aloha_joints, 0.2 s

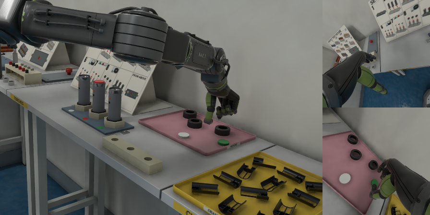R joints 56 89 -70 85 87 -39 6, 454 -574 64, 0 1 -100, 99 -14 0, 26, tips 16 18 107, 16 75 108, 6 43 74, -10 40 66, -22 39 59. L joints 87 67 -77 140 61 -85 72, 390 215 182, 0 -1 -100, -100 0 0, 96, tips 15 12 123, 21 -106 124, 4 -106 125, -13 -107 122, -28 -104 102. Torso joints 384. Base. Camera -523 -882 422, 85 42 -31, 46 -88 7
[1.514, 1.174, -1.350, 2.444, 1.069, -1.489, 1.263, 1.00, 0.015, 0.012, 0.123, 0.021, -0.106, 0.124, 0.004, -0.106, 0.125, -0.013, -0.107, 0.122, -0.028, -0.104, 0.102, 0.976, 1.546, -1.226, 1.484, 1.516, -0.676, 0.109, 0.27, 0.016, 0.018, 0.107, 0.016, 0.075, 0.108, 0.006, 0.043, 0.074, -0.010, 0.040, 0.066, -0.022, 0.039, 0.059, 0.384, 0.000, 0.000, 0.000]

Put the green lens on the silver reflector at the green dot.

[1.514, 1.174, -1.350, 2.443, 1.069, -1.490, 1.262, 1.00, 0.015, 0.012, 0.123, 0.021, -0.106, 0.124, 0.004, -0.106, 0.125, -0.013, -0.107, 0.122, -0.028, -0.104, 0.102, 0.936, 1.501, -1.246, 1.358, 1.584, -0.609, 0.016, 0.28, 0.016, 0.018, 0.107, 0.016, 0.075, 0.108, 0.006, 0.043, 0.074, -0.010, 0.040, 0.066, -0.022, 0.039, 0.059, 0.384, 0.000, 0.000, 0.000]
